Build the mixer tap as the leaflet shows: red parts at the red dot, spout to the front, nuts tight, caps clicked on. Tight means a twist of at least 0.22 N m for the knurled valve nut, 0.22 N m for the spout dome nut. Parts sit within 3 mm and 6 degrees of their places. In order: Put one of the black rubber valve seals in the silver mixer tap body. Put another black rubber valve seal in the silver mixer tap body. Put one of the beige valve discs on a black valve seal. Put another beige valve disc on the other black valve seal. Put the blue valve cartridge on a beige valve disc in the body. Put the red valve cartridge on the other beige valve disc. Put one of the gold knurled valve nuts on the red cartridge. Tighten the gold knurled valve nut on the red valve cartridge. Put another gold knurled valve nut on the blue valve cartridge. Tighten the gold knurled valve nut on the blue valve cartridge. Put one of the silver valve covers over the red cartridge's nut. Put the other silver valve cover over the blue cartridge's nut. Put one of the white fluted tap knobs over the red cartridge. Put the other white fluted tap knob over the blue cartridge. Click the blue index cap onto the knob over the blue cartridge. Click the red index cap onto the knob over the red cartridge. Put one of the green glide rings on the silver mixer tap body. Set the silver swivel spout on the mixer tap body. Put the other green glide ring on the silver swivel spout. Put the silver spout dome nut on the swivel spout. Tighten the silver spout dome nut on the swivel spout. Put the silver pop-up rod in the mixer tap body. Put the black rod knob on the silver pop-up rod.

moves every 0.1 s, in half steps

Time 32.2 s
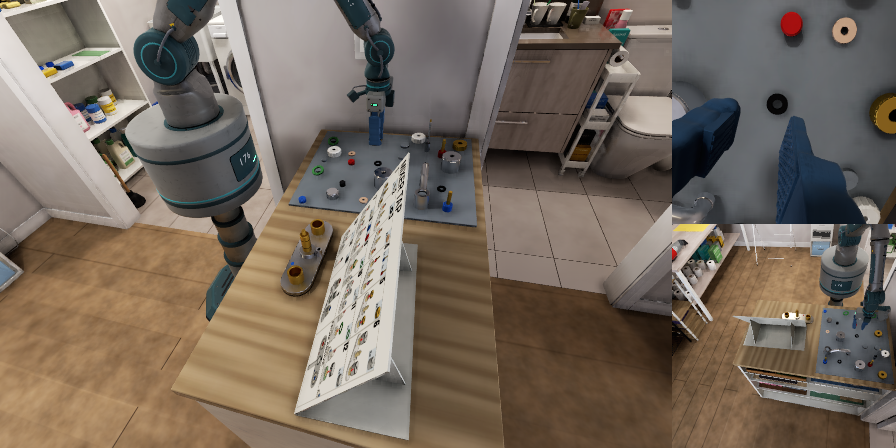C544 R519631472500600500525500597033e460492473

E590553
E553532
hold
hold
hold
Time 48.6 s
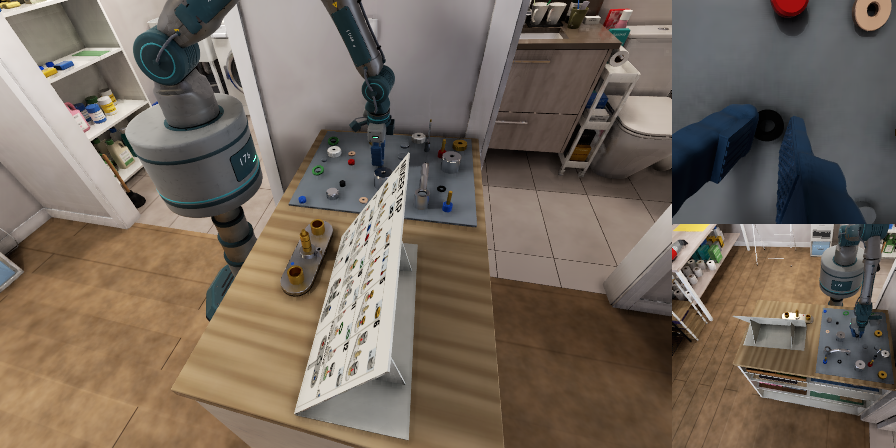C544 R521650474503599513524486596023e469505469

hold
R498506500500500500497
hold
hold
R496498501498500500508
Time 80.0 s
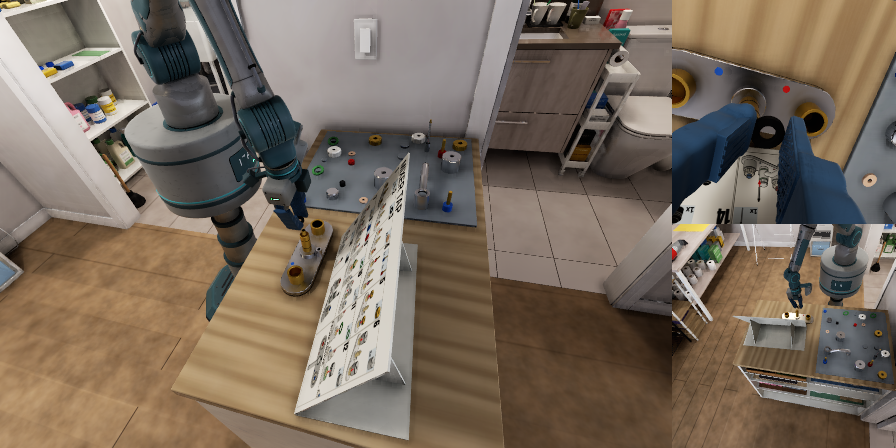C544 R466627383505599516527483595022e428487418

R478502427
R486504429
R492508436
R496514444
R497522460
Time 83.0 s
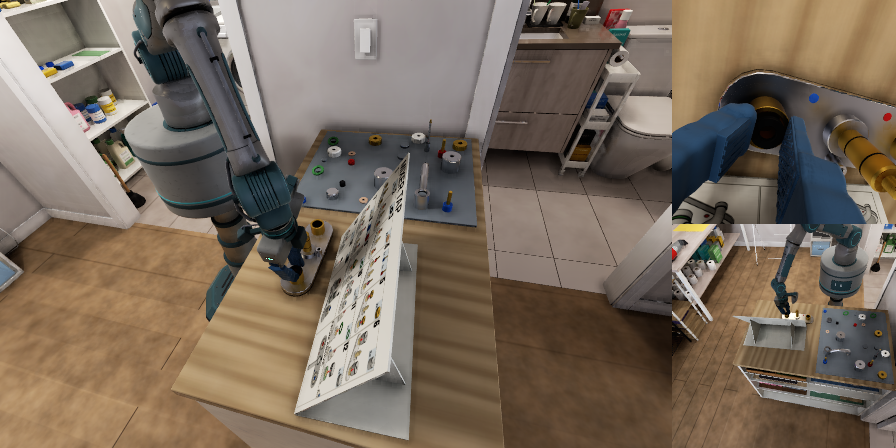C544 R464644362504599516528484595022e430505402

R498498502
R498500502
hold
hold
R498498502
R498500502
hold
R498500502
R498498502
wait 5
R498498502500502500507
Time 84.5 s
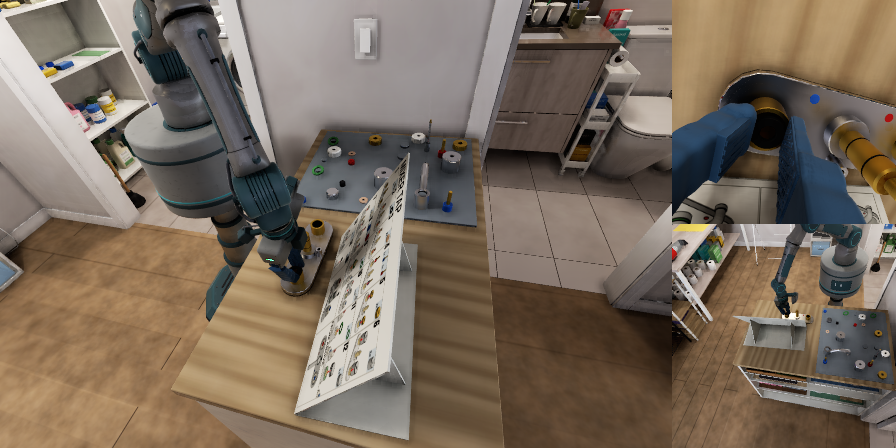C544 R464645362504599516528484595022e430505401

hold
hold
hold
hold
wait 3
R499492502
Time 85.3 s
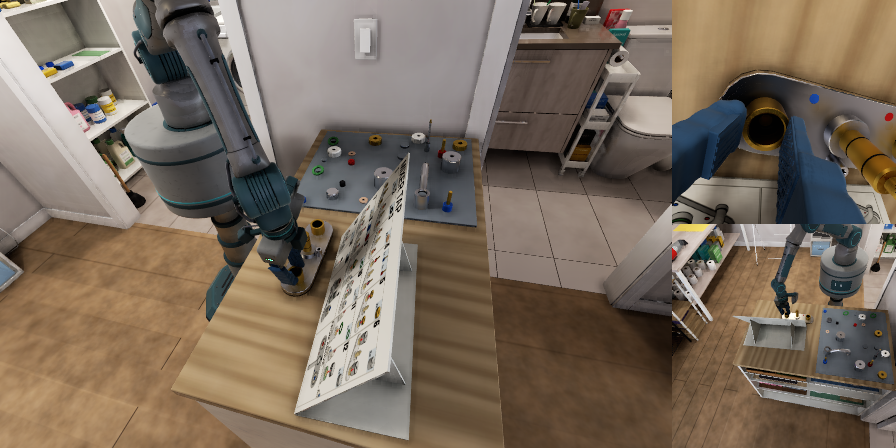C544 R464645362504599516529484594029e430505401

R499486502
R499476502
R499466502500498498500
R499452504
R502442508
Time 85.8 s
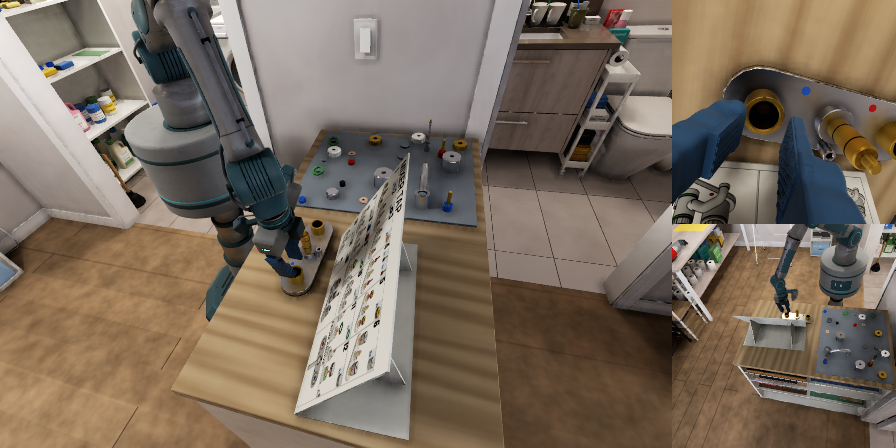C544 R464636363505599516528484595029e428501404

R510438524
R516444544
R525462564500498500500
R530482577
R531494585
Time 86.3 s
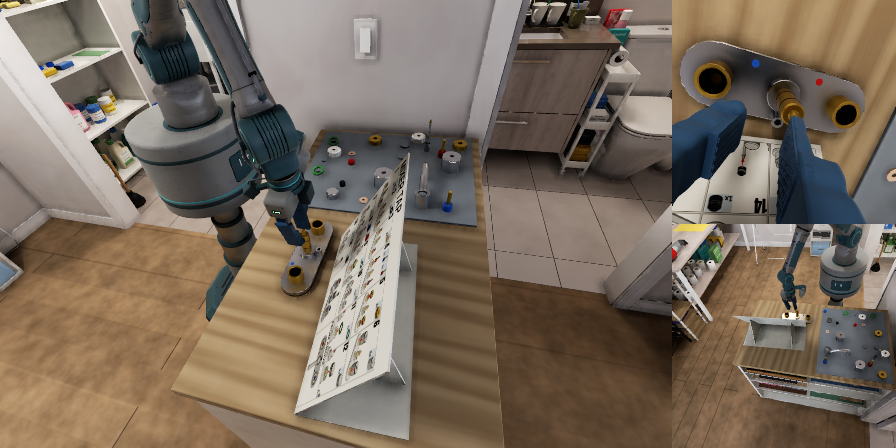C544 R470627377505599515527484595029e429491414

R531498585500498500500
R531500585
R532500583
R536502580502498500500
R541506577
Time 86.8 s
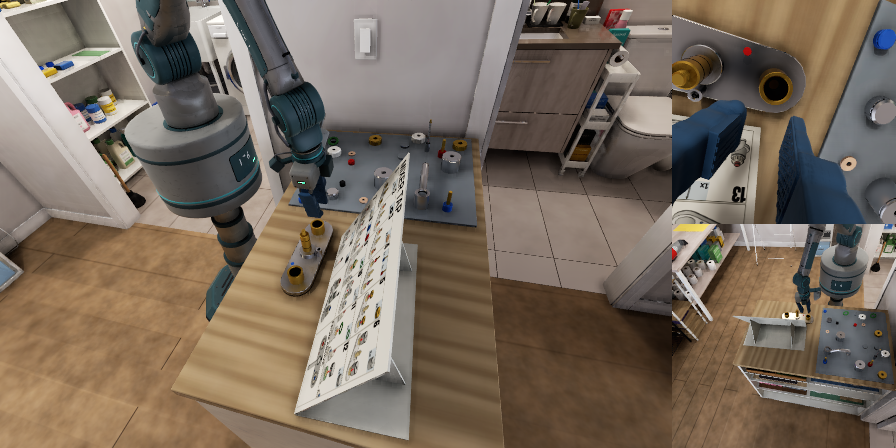C544 R479628398504599515526484595029e435487425

R548512574
R551516571
R555516568500498500500
R558516566
R560518564
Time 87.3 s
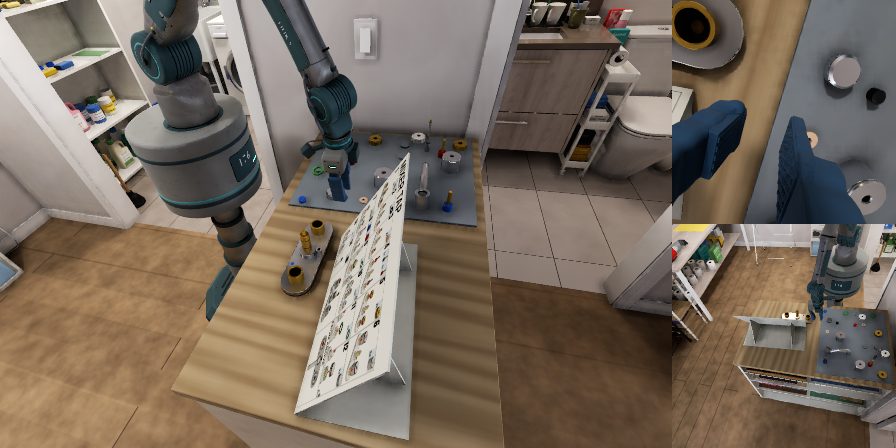C544 R494633416503599515525485596029e445489434

R557518562502498498500
R553524561
R547532554
R531542537
R516548519
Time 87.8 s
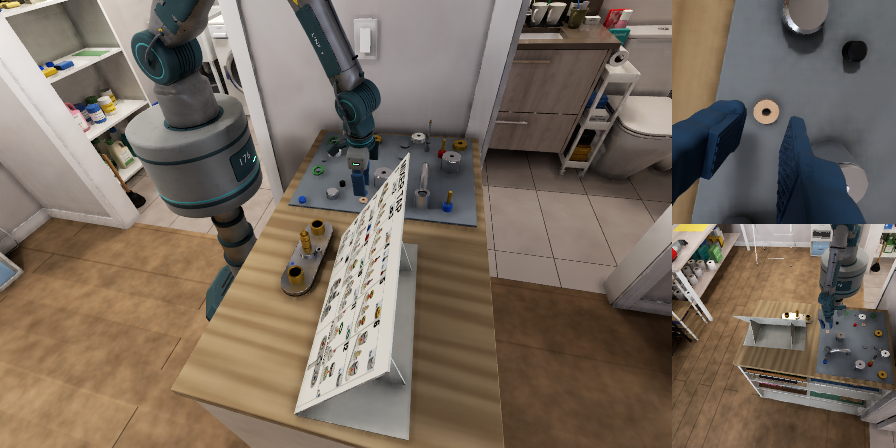C544 R506642429503599516524484596029e456497440

R503544508
R501536504500498498500
R498522502
R498514500
R498504500
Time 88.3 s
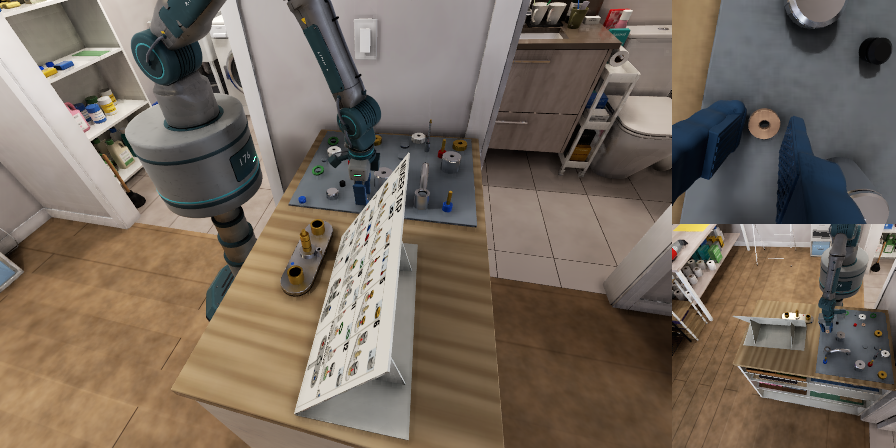C544 R506650429504599516523484596029e460503439

hold
hold
R498500500
R498504500
R498506500500502500500
R498506500
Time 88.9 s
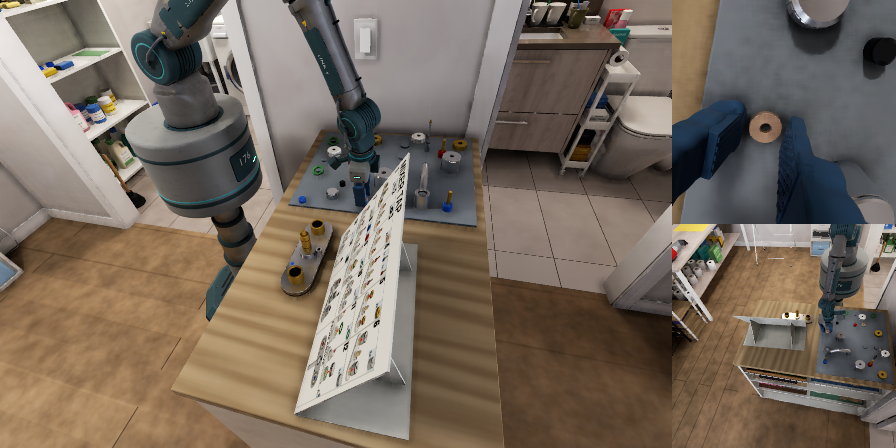C544 R506651429504599516524484596029e461504439

R498504500
R498502502
R498500502
R498500502
hold
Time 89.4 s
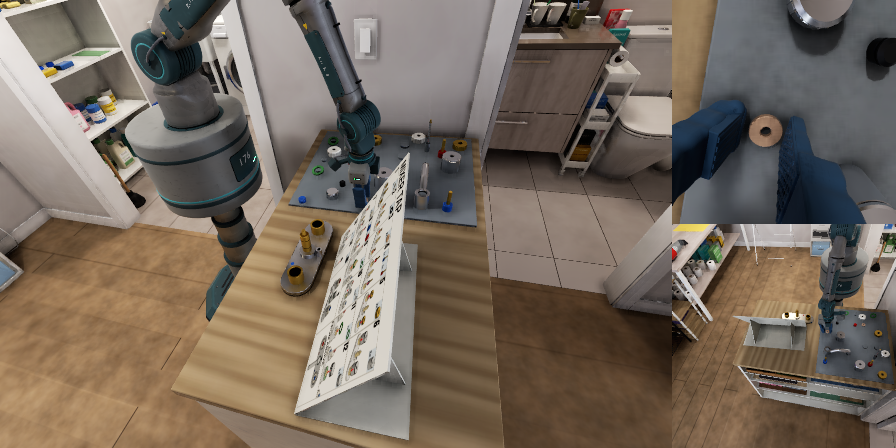C544 R506652429504599516524484596029e461505438

R500500500
hold
R498500502
R496500503
hold
R498498502
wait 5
R498500500
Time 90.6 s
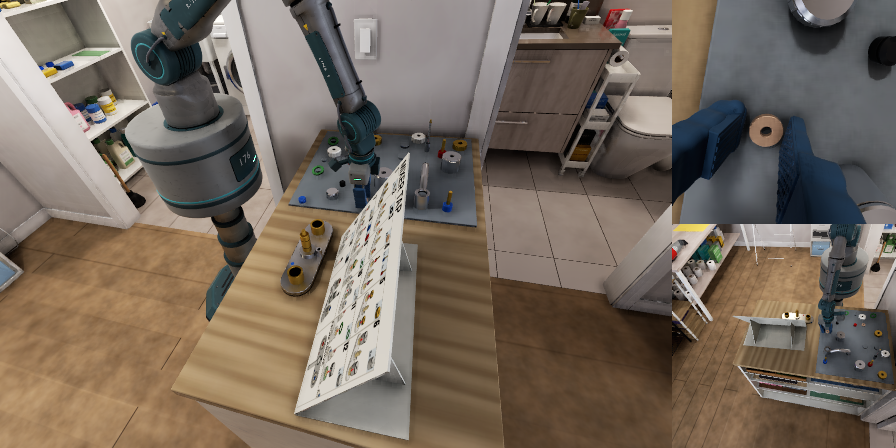C544 R506652429504599516524484596029e462505438

R498502500
hold
R496504503
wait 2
R496504503502500500491
hold
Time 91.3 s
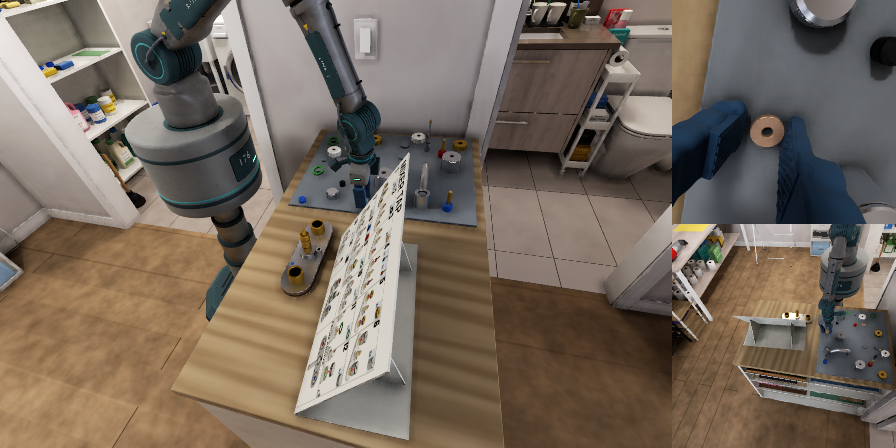C544 R506652429504599515524484596028e462505438

hold
hold
R499502504
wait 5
R498500502
hold
R498498502
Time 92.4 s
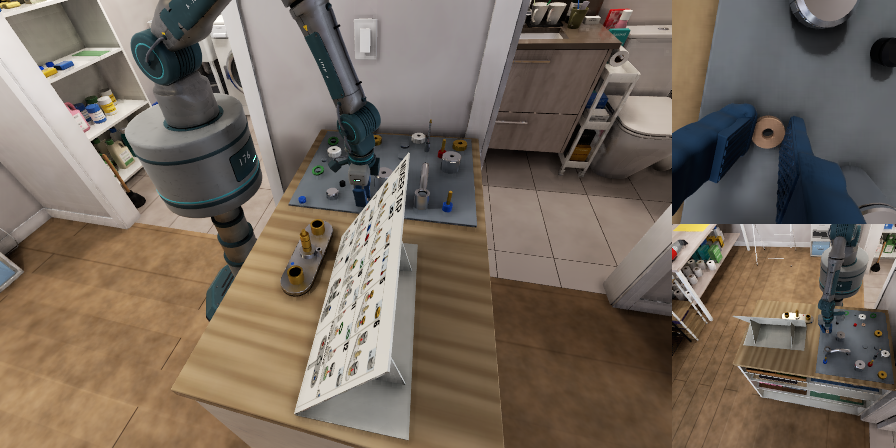C544 R506653429504599516524484596022e462505438

R498496502
R498492502
R498492502
R498492502
R500490502
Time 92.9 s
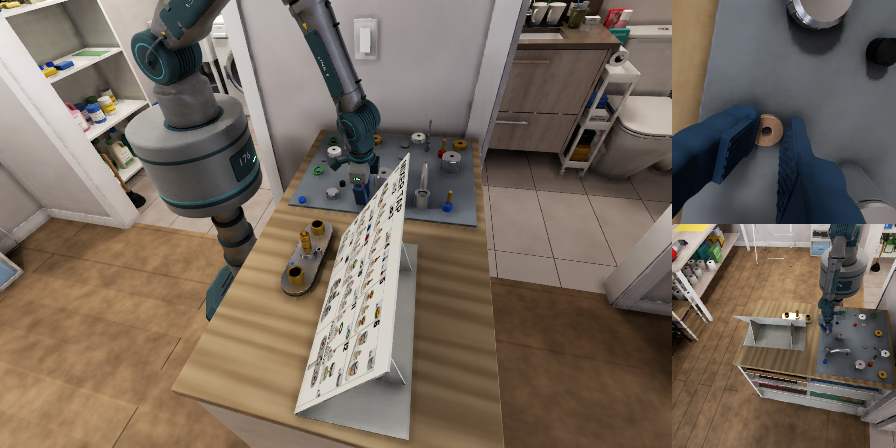C544 R506651429504599516524484596019e461505438

R498498502
hold
hold
hold
hold
R500496500496500501510
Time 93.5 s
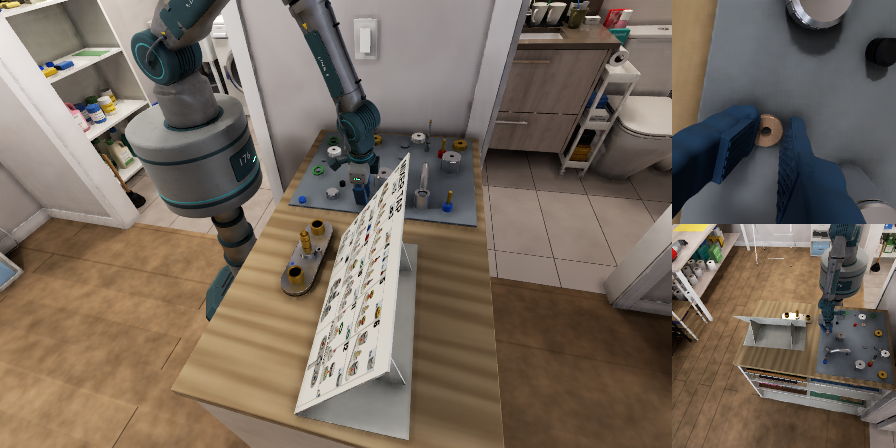C544 R506652429504599516524484596019e461505438

R500498502494500501500
R500500502490498502500
R498504500490500502500
R497502496492500502500
R494500491
